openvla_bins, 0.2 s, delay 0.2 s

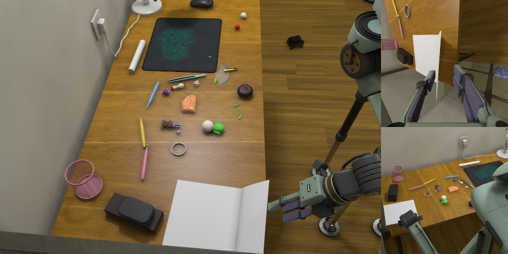R 228 205 817, -54 45 71, 83 41 38, 40. Camera 888, -7 -60 -79

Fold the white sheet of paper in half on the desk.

112 131 133 128 125 134 77
